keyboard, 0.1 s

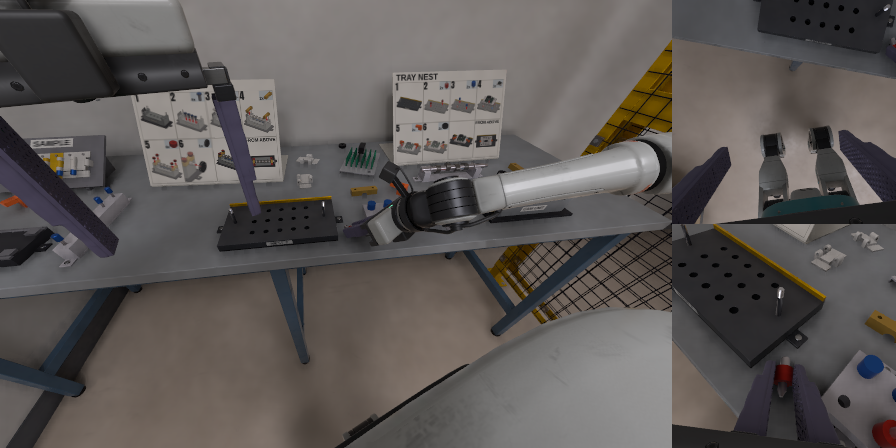R 42 385 395, -49 71 50, 71 0 70, 21. L -159 156 175, 0 100 0, 90 0 44, 128. Base. Head -26 43. Camera 405, 0 68 73, 100 0 0

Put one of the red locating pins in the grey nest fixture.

R> r2 x21
